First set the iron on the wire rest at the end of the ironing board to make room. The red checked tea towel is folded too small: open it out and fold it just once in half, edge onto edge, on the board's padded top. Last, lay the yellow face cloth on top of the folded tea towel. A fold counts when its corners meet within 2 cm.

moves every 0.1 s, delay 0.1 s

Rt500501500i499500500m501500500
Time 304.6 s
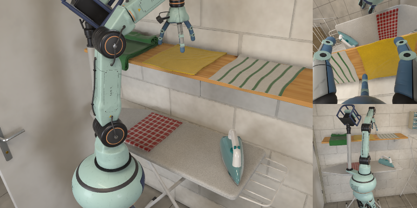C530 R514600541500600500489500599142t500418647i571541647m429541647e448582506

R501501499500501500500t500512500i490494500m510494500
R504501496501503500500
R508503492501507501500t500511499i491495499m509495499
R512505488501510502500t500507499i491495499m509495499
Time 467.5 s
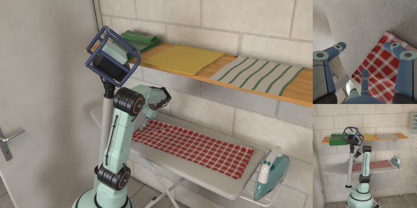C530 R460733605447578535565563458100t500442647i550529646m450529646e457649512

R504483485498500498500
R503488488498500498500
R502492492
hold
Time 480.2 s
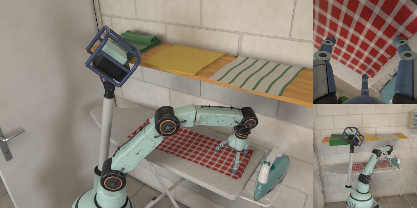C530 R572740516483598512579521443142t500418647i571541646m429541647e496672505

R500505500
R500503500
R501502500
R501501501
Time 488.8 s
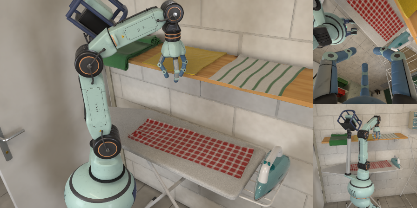C530 R508624515500600500592500460048t500468646i528516647m472516647e429596499

R500498500
hold
hold
hold
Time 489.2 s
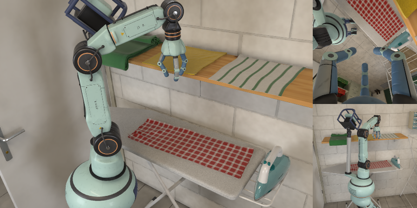C530 R507623515500600500592500460048t500468646i528516647m472516647e428592499

hold
R503499506
R506498513
R513497523
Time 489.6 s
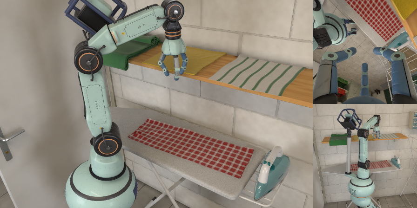C530 R508623516500600500592500460048t500468646i528516647m472516647e429592499

R519496532
R522497539501499500500
R523498542
R522499541
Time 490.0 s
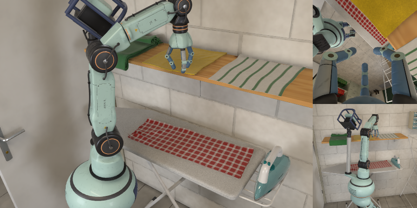C530 R517622531500600500592500461048t500468646i528516647m472516647e441593501

R520501538
R517502533
R514502528
R510502520
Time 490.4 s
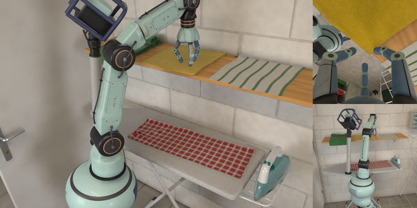C530 R526622547500600500592500461048t500468646i528516647m472516647e455596509

R507501513
hold
hold
R500500500500500500500
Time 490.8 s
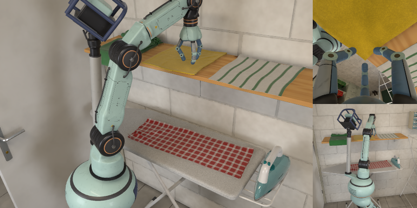C530 R528623552500600500592500461048t500468646i528516647m472516647e460598513

hold
hold
R500502501
R500505501
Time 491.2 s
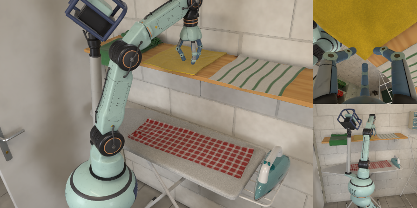C530 R528623552500600500592500461048t500468646i528516647m472516647e461598513

R500510503
R501514504
R501517505
R501517504
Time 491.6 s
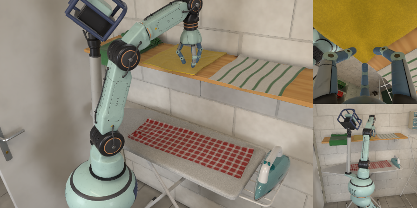C530 R529628553500600500592500461048t500468646i528516647m472516647e459598513

R501514502
R500510501
R500506500
R500503500
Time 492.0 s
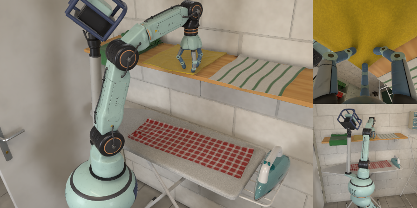C530 R529634554500600500592500461048t500468646i528516646m472516647e458597512

hold
R500502500
Rt500505500i496498500m504497500
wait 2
Rt500505500i496497500m504498500
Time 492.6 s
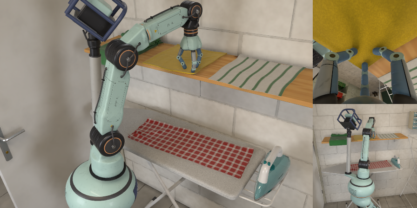C530 R529634554500600500592500461042t500472646i525515646m475514646e458597512

Rt500505500i496498500m504498500
Ri496498500m504498500
Rt500505500i496498500m504498500
Rt500505500i496498500m504498500
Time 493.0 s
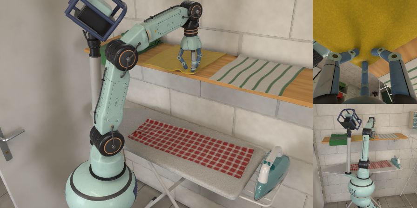C530 R529634554500600500592500461033t500476646i522513646m479512646e458597512

R501502500t500505500i496497500m504498500
Rt500505500i496497500m504498500
Rt500505500i496497500m504498500
Rt500505500i496498500m504498500
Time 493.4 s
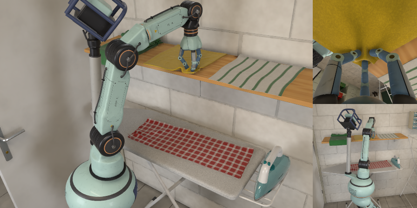C530 R529634554500600500592500461023t500482647i518510646m483510646e458597512

Rt500505500i496498500m504498500
Rt500505500i496498500m504498500
Rt500505500i496498500m504498500
Rt500505500i496498500m504498500
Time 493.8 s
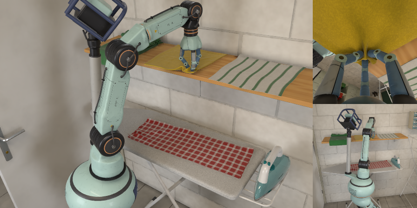C530 R529634554500600500592500461013t500488647i514508647m487508646e458597512

Rt500505500i496497500m504497500
Rt500506500i496497500m504497500
Rt500501500i495497500m505497500
Rt500500499i494496499m501498499
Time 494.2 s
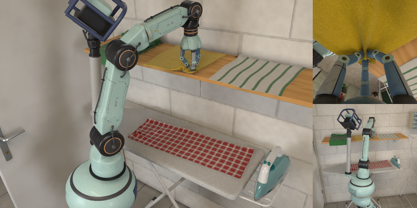C530 R529633554500600500592500461009t500490648i512507648m489507648e458597512

Ri496497499
Rt500517492i483490489m518489489
Rt500528483i470483475m531482475
Rt500536474i462478461m539477462
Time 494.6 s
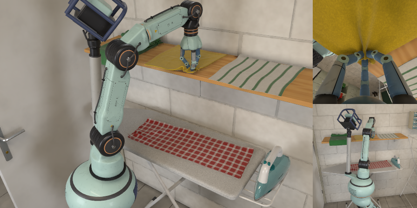C530 R529633554500600500592500461006t500491647i510506647m490506647e458597512

Ri463478462
hold
R501501500m538477463
R501500500
R500496500
R499491499
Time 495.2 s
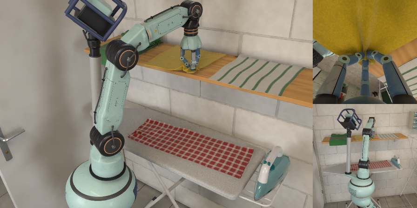C530 R529633554500600500592500461004t500492647i509506647m491507647e458597512

R497486499
R496481498
R495478498
R494479498
